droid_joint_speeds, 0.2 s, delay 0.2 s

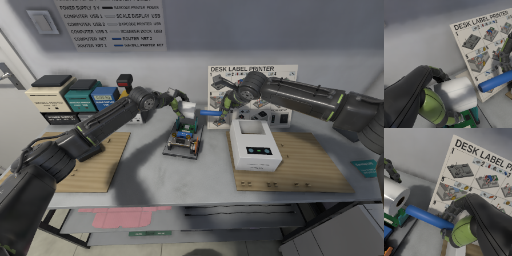R joints 94 35 -97 84 64 -56 73, 635 -131 967, 4 26 -97, 99 -16 0, 15, tips 13 32 124, 23 62 124, 7 62 125, -10 43 56, -22 42 51. L joints 68 26 -65 74 60 -40 40, 670 33 959, 14 -50 -85, -95 18 -26, 63, tips 15 -7 124, 24 -86 125, 6 -85 125, -10 -43 56, -22 -42 51. Torso joints 405. Base. Head 0 43. Camera 108 0 1378, 72 0 -69, 0 -100 0

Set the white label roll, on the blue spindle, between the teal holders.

[0.00, 0.01, 0.00, 0.01, -0.02, 0.01, 0.01, 0.99, -0.003, -0.012, 0.008, 0.000, 0.007, 0.003, 0.000, 0.005, 0.005, 0.000, 0.000, 0.000, 0.000, 0.000, 0.000, 0.00, 0.00, 0.00, 0.00, 0.00, 0.00, 0.00, 0.50, 0.000, 0.000, 0.000, 0.000, 0.000, 0.000, 0.000, 0.000, 0.000, 0.000, 0.000, 0.000, 0.000, 0.000, 0.000, 0.000, 0.000, 0.000, 0.00, 0.00, 0.00]
